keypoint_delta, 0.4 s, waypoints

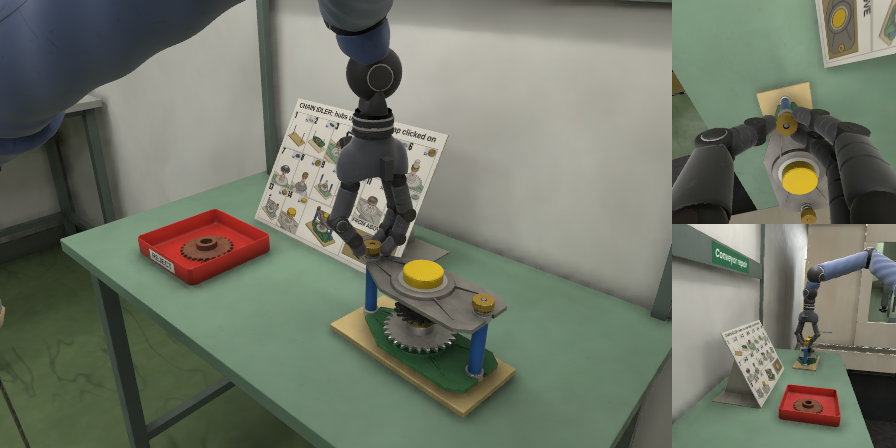R 53 407 771, 1 100 0, 90 0 44, 17, tips 0 -20 175, 15 19 177, -15 20 178. Base. Camera 562, 0 44 90, 100 0 0

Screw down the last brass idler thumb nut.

R501500500510499507486499491t500517492i500484494m500483494 B500500500
